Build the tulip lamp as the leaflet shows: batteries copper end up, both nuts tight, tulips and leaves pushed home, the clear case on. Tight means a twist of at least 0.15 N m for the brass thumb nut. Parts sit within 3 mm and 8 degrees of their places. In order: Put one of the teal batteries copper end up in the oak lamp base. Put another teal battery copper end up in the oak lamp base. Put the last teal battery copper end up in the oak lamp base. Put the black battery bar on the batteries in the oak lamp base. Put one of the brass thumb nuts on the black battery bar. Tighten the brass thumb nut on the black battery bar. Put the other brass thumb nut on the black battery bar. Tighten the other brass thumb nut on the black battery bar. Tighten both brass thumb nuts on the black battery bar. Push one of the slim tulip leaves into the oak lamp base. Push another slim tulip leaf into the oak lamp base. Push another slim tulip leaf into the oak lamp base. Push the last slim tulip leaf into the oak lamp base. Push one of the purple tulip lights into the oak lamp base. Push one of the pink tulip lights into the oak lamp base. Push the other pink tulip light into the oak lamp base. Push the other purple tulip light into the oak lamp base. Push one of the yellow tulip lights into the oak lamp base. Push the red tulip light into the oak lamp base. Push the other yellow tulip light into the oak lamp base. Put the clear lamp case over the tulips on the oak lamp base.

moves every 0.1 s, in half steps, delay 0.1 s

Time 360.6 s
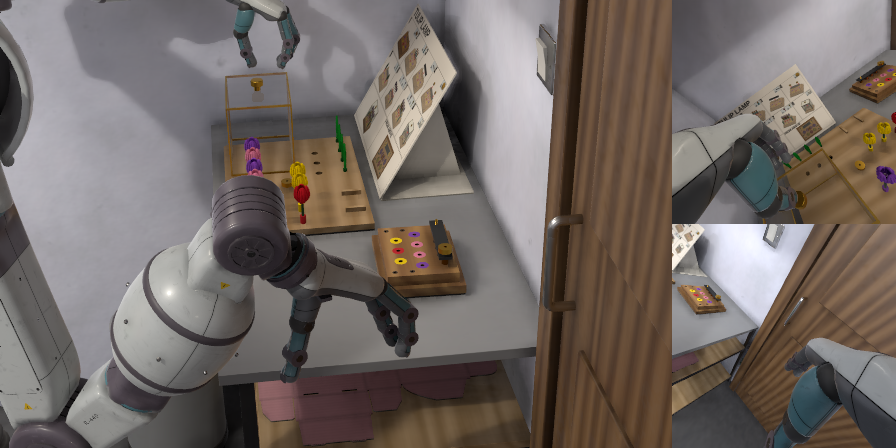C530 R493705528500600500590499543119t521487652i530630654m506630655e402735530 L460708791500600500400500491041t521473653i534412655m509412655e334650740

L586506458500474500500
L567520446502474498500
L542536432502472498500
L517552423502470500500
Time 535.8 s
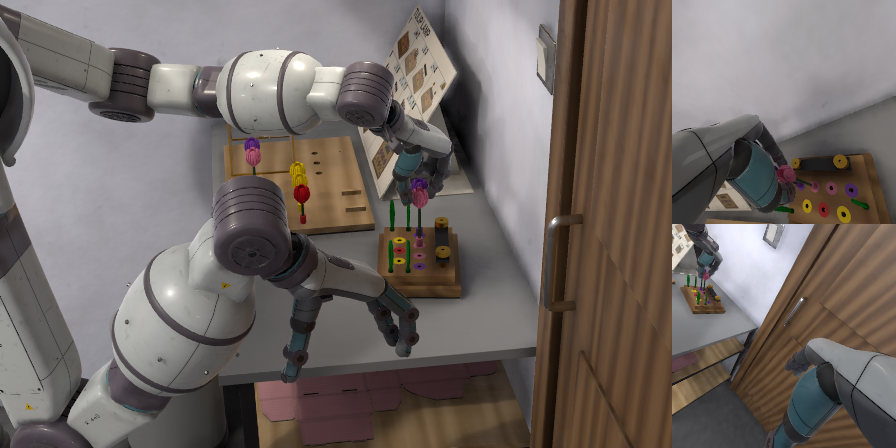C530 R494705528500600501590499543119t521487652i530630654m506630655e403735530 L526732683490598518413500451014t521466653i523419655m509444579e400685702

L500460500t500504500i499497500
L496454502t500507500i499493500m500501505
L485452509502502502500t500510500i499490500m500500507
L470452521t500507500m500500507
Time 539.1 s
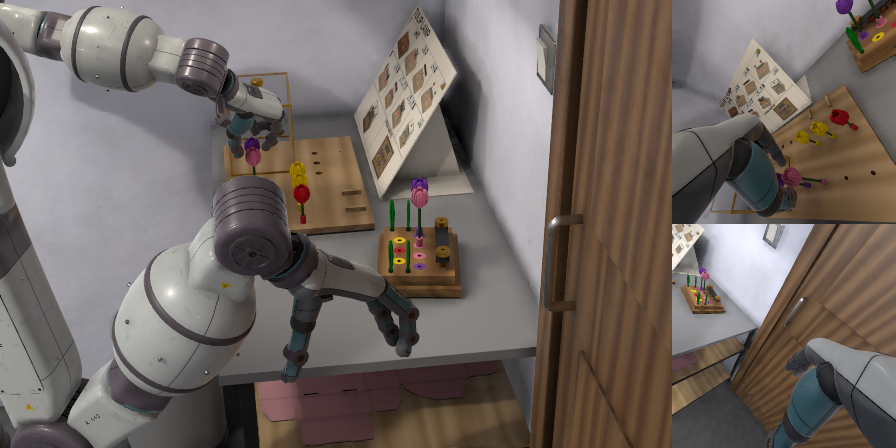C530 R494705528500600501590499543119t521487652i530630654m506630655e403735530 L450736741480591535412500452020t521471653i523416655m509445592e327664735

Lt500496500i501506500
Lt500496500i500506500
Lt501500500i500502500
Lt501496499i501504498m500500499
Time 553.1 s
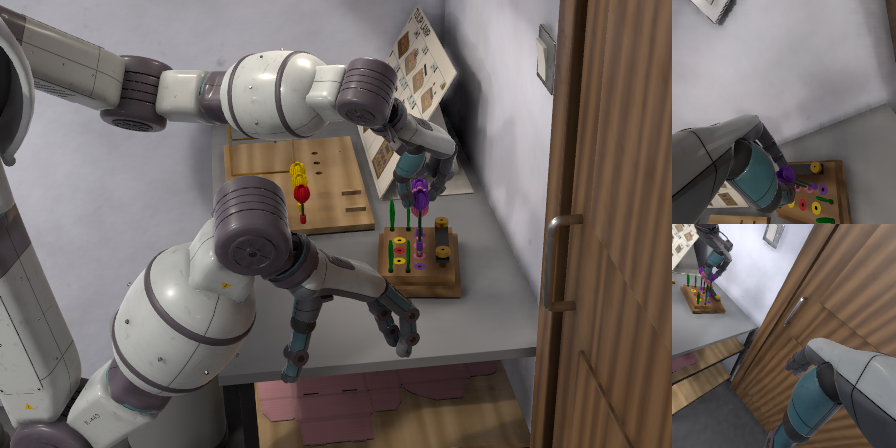C530 R494705528500600500590499543119t521487652i530630654m506630655e402735530 L526725665489598518413500451013t521466653i523421655m509444578e406687694

hold
hold
hold
hold
L500500500
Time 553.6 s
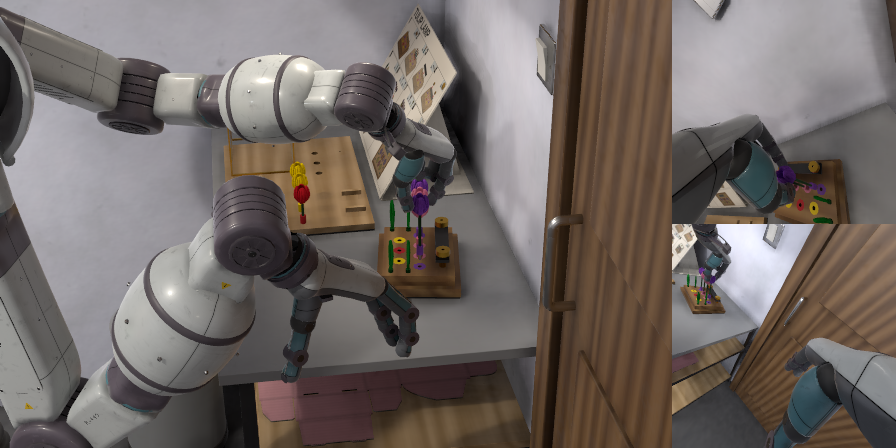C530 R494705528500600501590499543119t521487652i530630654m506630655e402735530 L526726665490598518413500451013t521466653i523421655m509444578e405687694

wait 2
L500502500
L500506498
L498510498
L498510498
L500508498
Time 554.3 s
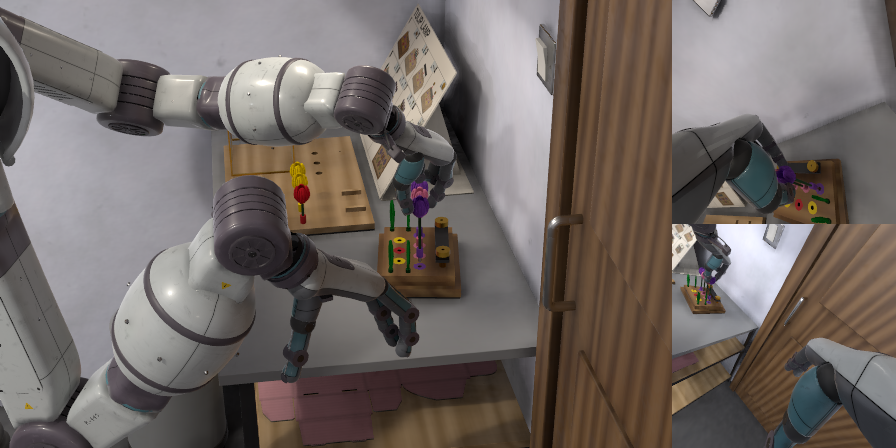C530 R494705528500600501590499543119t521487652i530630654m506630655e402735530 L525727665490598518413500451013t521466653i523421655m509444578e405688694

L500508498
L500508500
L500510500
L500510500
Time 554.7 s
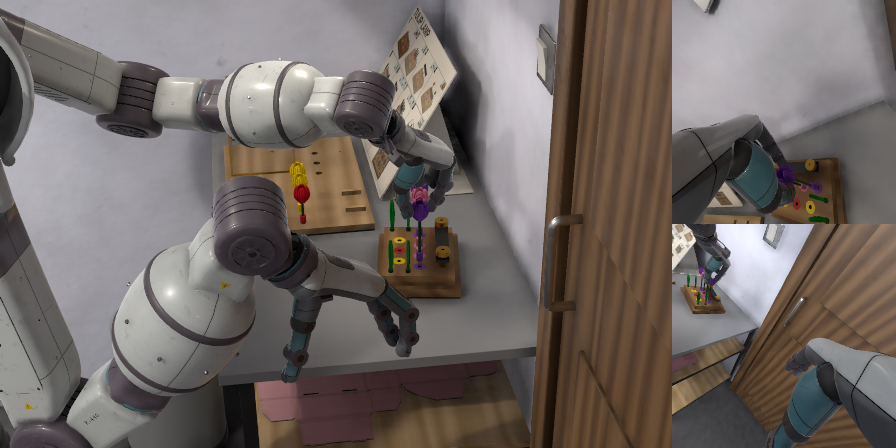C530 R494705528500600501590499543119t521487652i530630654m506630655e402735530 L526729665490598518413500451013t521466653i523421655m509444578e405689694

L500510500
L500508500
L500508500
L500508500
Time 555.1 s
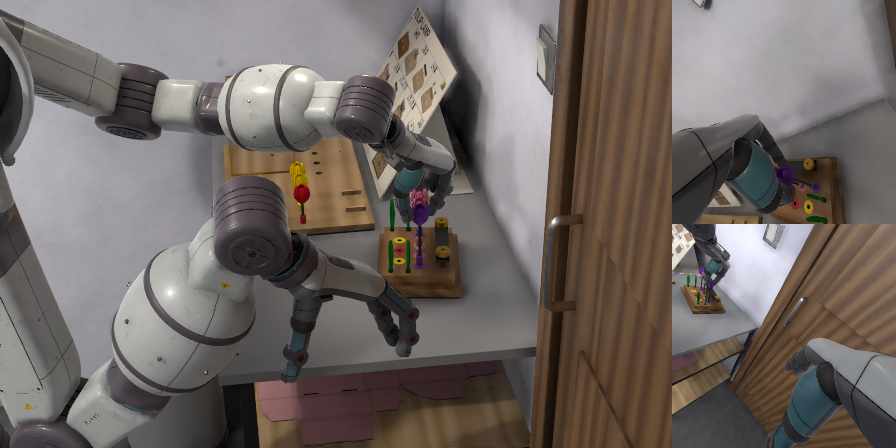C530 R494705528500600501590499543119t521487652i530630654m506630655e402735530 L525731665490598518413500451013t521466653i523421655m509444578e404689693

L500506500
L500504500
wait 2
L500502500
hold
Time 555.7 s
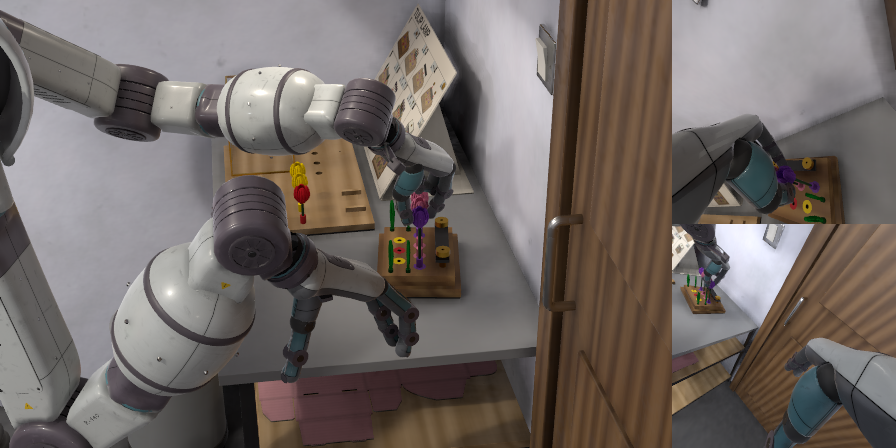C530 R494705528500600501590499543119t521487652i530630654m506630655e402735530 L526732665490598518413500451013t521466653i523420655m509444578e404690693

hold
L500502500t502493499i501506499
Lt500498500i500502500
Lt500501500i500499500
L500500500
L500490500t500501500e503492508
L500476500t500501500i500499500
L500460502t500503500i499497500
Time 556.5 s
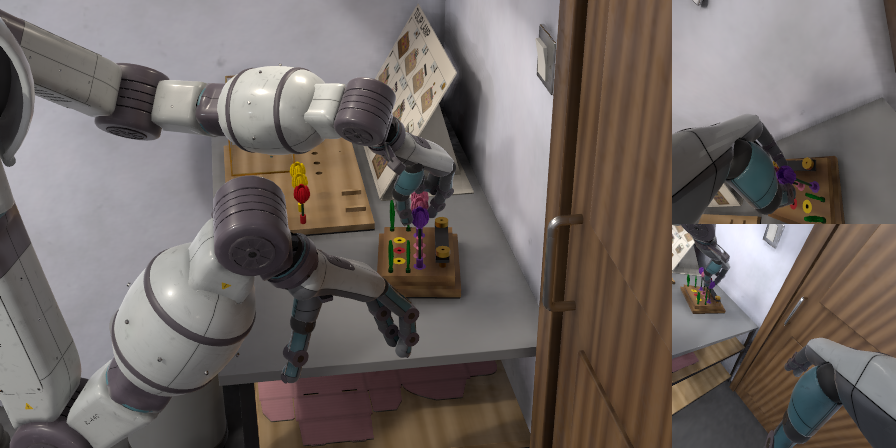C530 R494705528500600501590499543119t521487652i530630654m506630655e403735530 L526730665490598518413500451016t521467653i523419655m509444578e405689694

L498454502500502500500t500507500i499493500m500501504
L489452509504506502500t501508500i499491500m500501507
L476456520505510507500m500500507
L458466538507516509500m500500507
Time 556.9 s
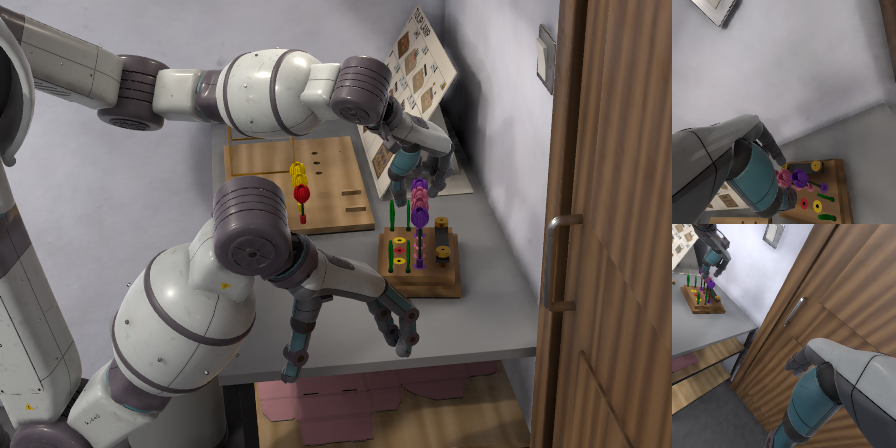C530 R494705527500600501590499543119t521487652i530630654m506630655e403735530 L523720667490597521411500455027t521475653i522410655m509445584e404685698

L441482553509520511500t500501500m500500507e450476562
L426498568513526511500i500499500m500501506
L415508577515532513500m500501504
L408522580517536516500
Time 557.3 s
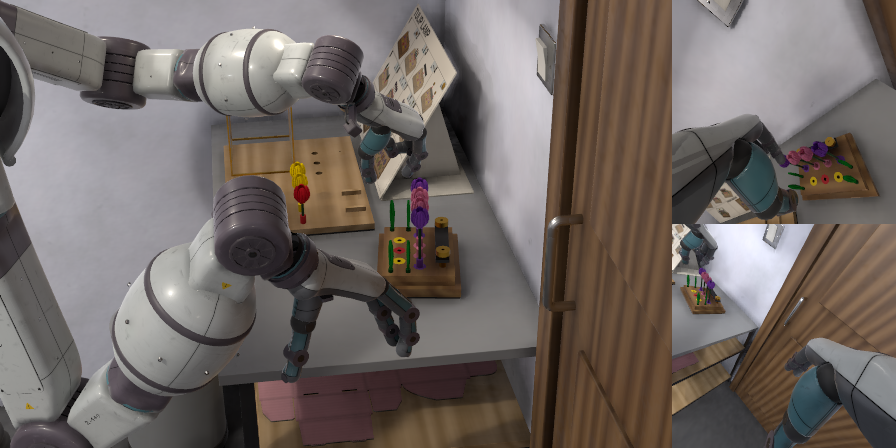C530 R494705528500600501590499543119t521487652i530630654m506630655e402735530 L509719680487594532404496472028t521476653i522408655m509445592e391681712

L410526582519538514500m500500501e399470573
L410532580521538512500e393464569
L410538582523538510500e390462562
L412544582523538508500e387464556
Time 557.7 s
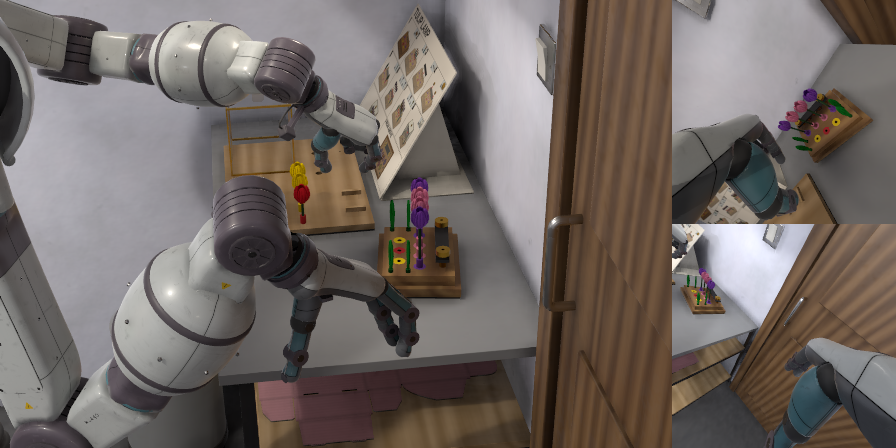C530 R494705528500600501590499543119t521487652i530630654m506630655e402735530 L490724697491587549400490498029t521476653i522408655m509446592e368674726

L418546583522536506500e389462548
L427548580518532504500
L439548577516528503500
L456548564512522503500
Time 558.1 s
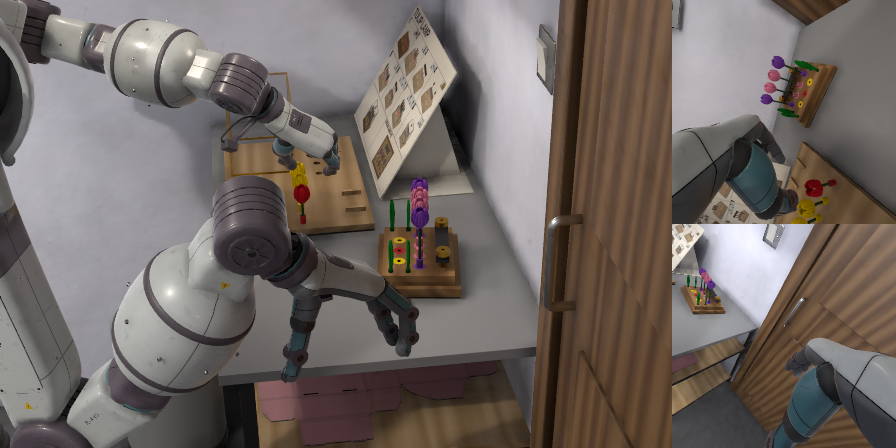C530 R493705528501600501590499543119t521487652i530630654m506630655e403735530 L475734715501578562403485520029t521476653i522408655m509446592e347667734

L473544552510516501500
L489534537506508499500
L496528524502504500500
L501514514
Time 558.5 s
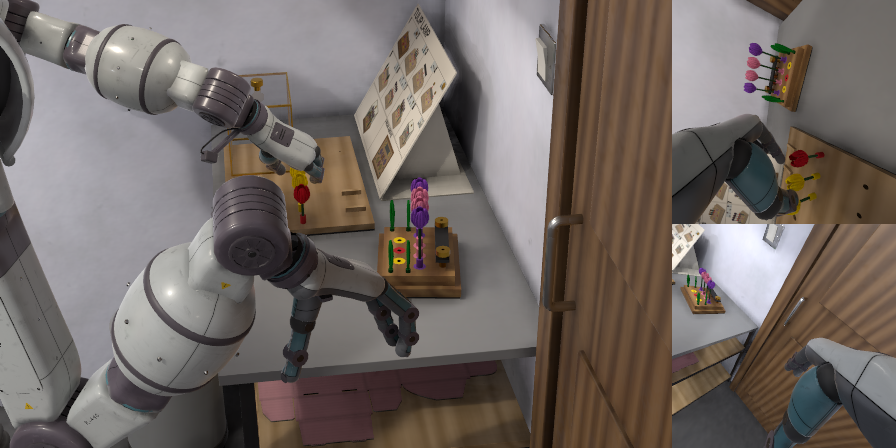C530 R494705528500600501590499543119t521487652i530630654m506630655e402735530 L471741723506575566405484527029t521476653i522408655m509446592e341666735

L501508508
hold
hold
hold
L499506506t500497500i500504500
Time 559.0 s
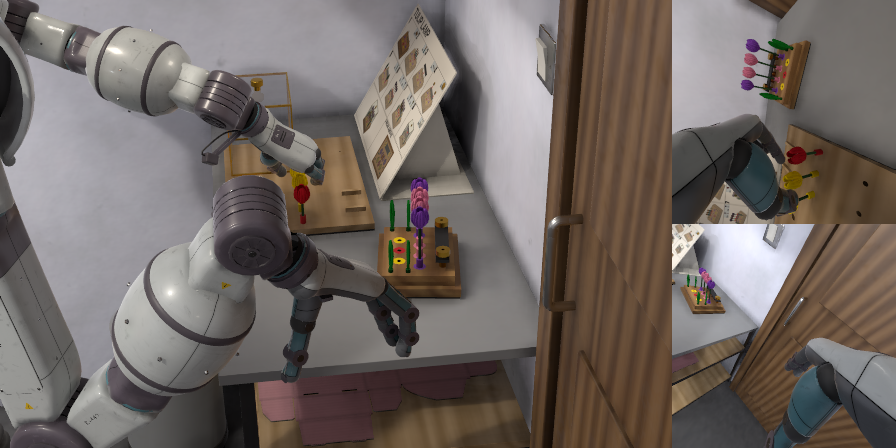C530 R494705528500600501590499543119t521487652i530630654m506630655e402735530 L472742724506575566405484527029t521476653i522408655m509446592e341666735

L501514514502500498500t500495500i500506500
L500520518
L502522518t500496500i501506500
L503516516t500497500i501506500
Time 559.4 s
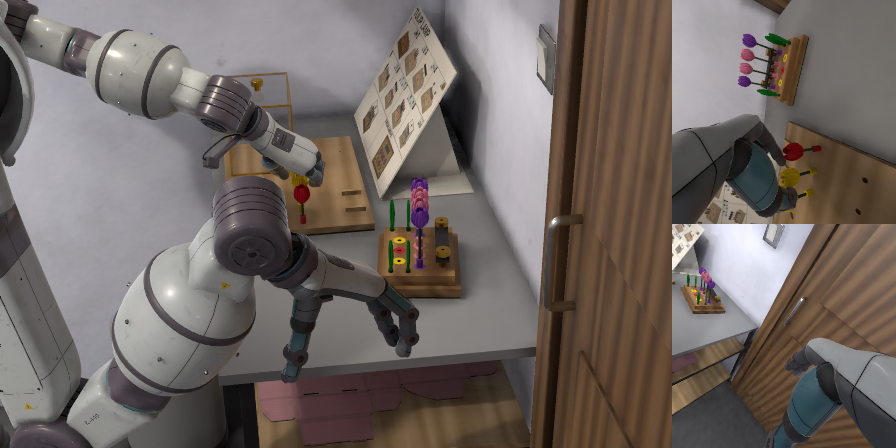C530 R494705528500600501590499543119t521487652i530630654m506630655e402735530 L472746728506574566405484527021t522471653i522414655m509446592e340667734

L501512510t500497500i501506500
Lt500497500i501505500
Lt500496500i501505500
Li500505500
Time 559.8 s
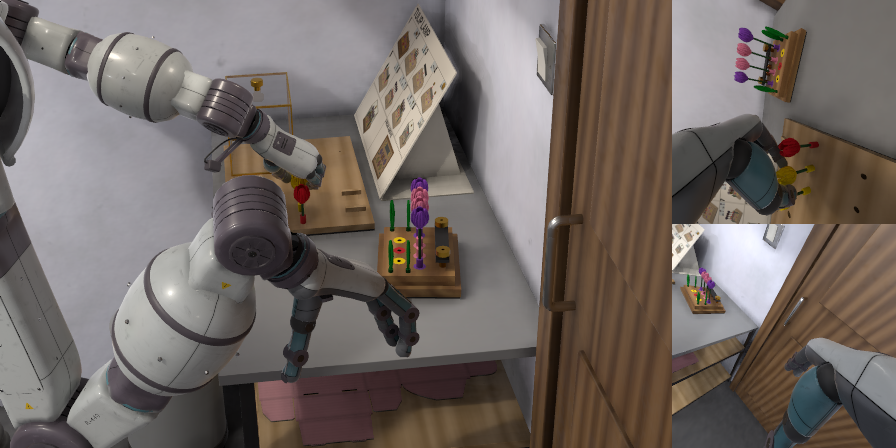C530 R494705528500600501590499543119t521487652i530630654m506630655e403735530 L472747729507574566405484527014t522468653i524420655m509446592e340667734

Lt500499500i500503500
Lt500498500i500503499
Lt500494499i501506498m500500497
Lt500490498i501509497m500501496
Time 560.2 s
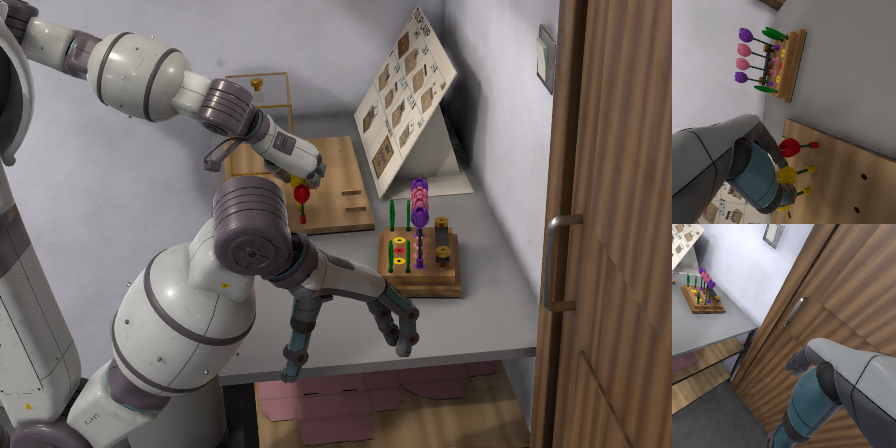C530 R494705528500600501590499543119t521487652i530630654m506630655e402735530 L472747729507574566405484527013t522467653i524422655m509445592e340667734

L500498500
L500488500t500490498i501509498m500500496
L502476500500502500500m500500496
L509464495500506500500m500500496
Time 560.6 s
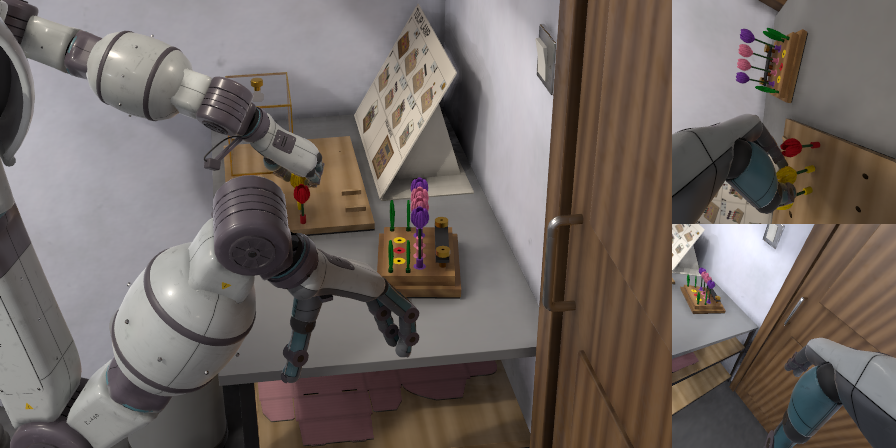C530 R494705528500600501590499543119t521487652i530630654m506630655e403735530 L472745729507574566405485528011t521466653i523422655m509446587e340666735

L515460487500512500500i502510497m500500496e507476511
L532456477500522500500
L549454468502532500500m500500496
L560452457502542498500
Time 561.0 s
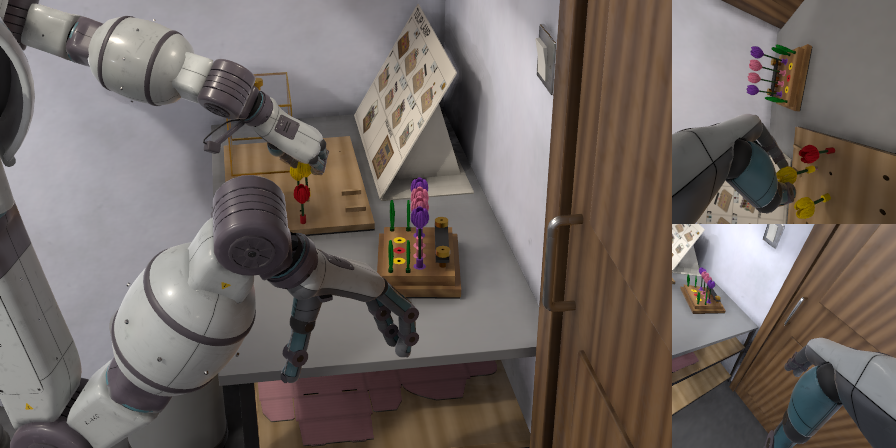C530 R493705528500600500590499543119t521487652i530630654m506630655e403735530 L479736725517574565410484541011t521466653i524423655m509446582e343661737

L565454448502550498500m500499497
L563456443502554498500
L560460439500556496500
L554466433500556496500
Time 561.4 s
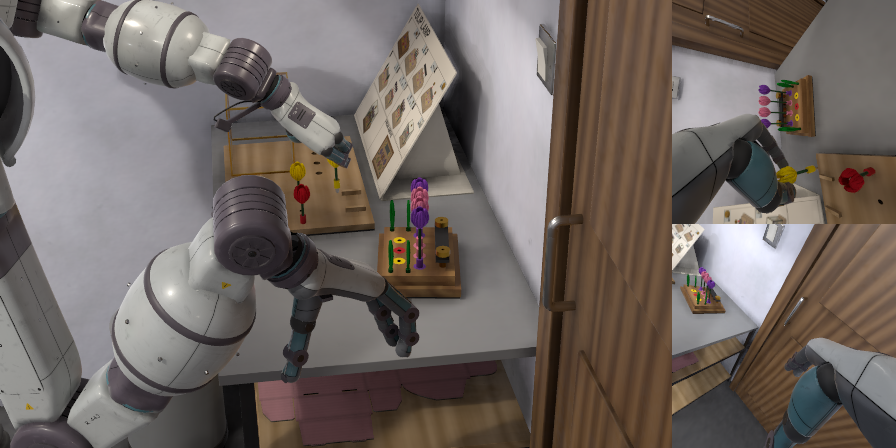C530 R494705528500600500590499543119t521487652i530630654m506630655e403735530 L493726712541572556432484571012t521466653i524423655m509445580e351656738

L551472428500556496500
L549484424500556498500
L549496426500554498500
L546514432498548498500e567482488
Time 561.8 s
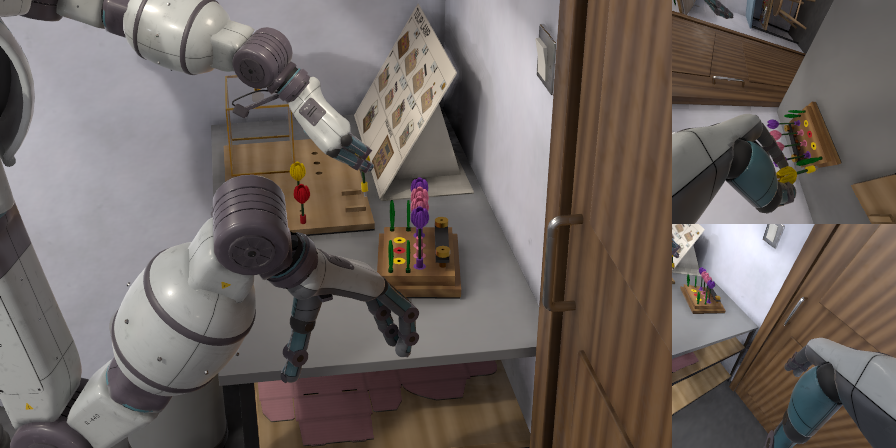C530 R493705528500600500590499543119t521487652i530630654m506630655e403735530 L504723696561570536464484592012t521466653i524423655m509445580e362648738

L543530446498540498500e560504481
L539542465498532498500e548528478
L532552483500526498500e536544475
L520546496500518498500e522538480
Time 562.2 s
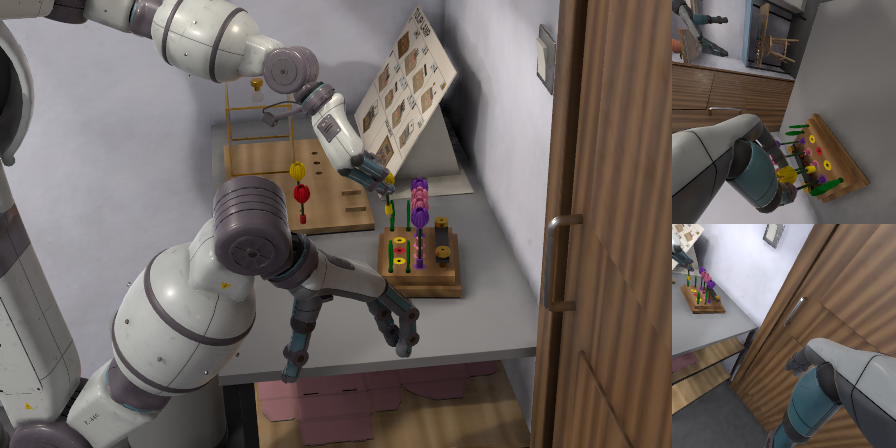C530 R494705527500600500590500543119t521487652i530630654m506630655e402735530 L513731687569570519488485598012t521466653i524423655m509445580e373653734

L512528501500510498500
L502520500
L500512498
L502500500t502490498i501509498m500499499
